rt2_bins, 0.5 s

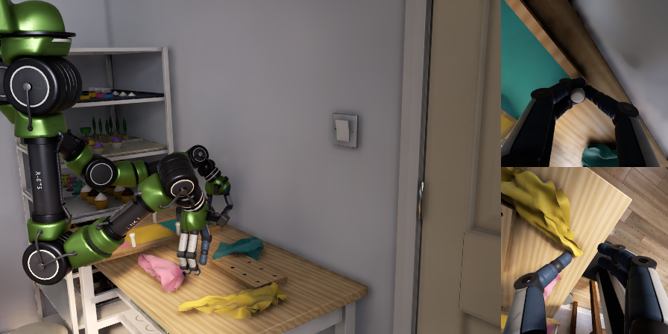R 338 -366 924, 0 0 -100, -84 -54 0, 38, tips 0 -28 145, 12 27 146, -12 27 147. L 732 140 831, 7 7 -100, 74 -67 0, 0, tips 0 6 143, 12 -7 145, -12 -5 144. Base. Camera -204 -1303 1383, 59 78 -21, 80 -60 -3

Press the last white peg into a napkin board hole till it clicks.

0 128 128 128 128 128 128 178 128 128 128 128 128 128 128 128 128 128 129 122 128 128 128 227 128 133 130 128 121 130 128 121 130 128 128 128
